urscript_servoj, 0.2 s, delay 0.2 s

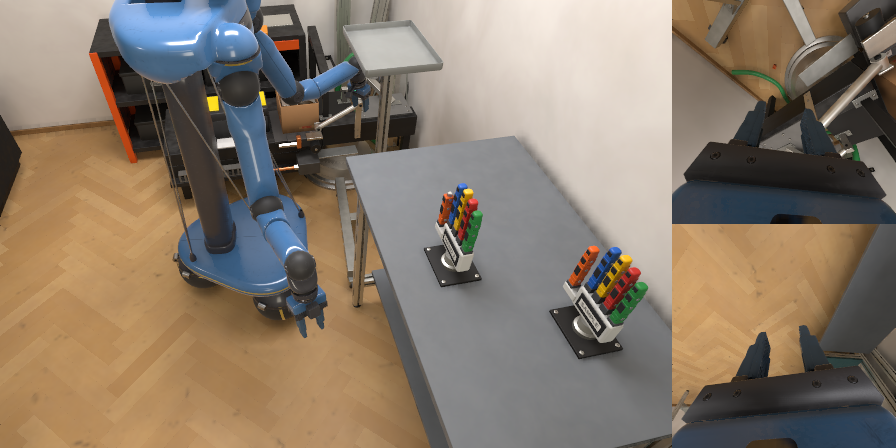R joints 72 18 93 2 -100 -8, 242 -693 634, 9 -19 -98, 90 44 0, 43. L joints 31 20 81 -3 -89 14, 521 492 577, 14 15 -98, -70 71 0, 50. Torso joints 439. Base. Camera 241 -1403 1770, 6 69 -72, 100 -8 1
servoj([1.2579, 0.3216, 1.6260, 0.0300, -1.7419, -0.1337]) # right
rq_move(140) # right
servoj([0.5366, 0.3438, 1.4109, -0.0526, -1.5537, 0.2397]) # left
rq_move(118) # left
set_torso([0.439])
set_base([0.000, 0.000, 0.0000])

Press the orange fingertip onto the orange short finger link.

servoj([1.2610, 0.3235, 1.6192, 0.0325, -1.7384, -0.1359]) # right
servoj([0.5354, 0.3395, 1.4227, -0.0536, -1.5592, 0.2405]) # left
set_base([0.061, 0.058, -0.0841])
